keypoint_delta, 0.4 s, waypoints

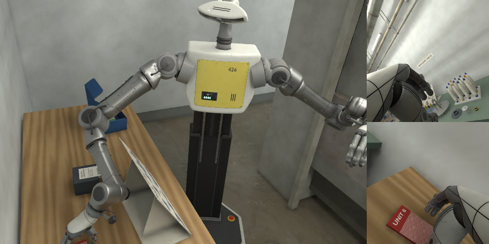R -321 963 724, -1 100 0, -88 -1 -48, 65, tips 12 10 134, 25 92 135, 7 92 135, -11 43 71. L 566 568 776, -39 77 -51, 46 64 61, 34, tips 15 -26 134, 25 -76 136, 6 -76 135, -11 -76 131. Base. Camera 1009, 2 50 87, 100 -5 0

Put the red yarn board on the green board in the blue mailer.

R500515496t500500500i500500500m500500500r500500500 L500500500502503503498497497t500499500i500500500 B500500500
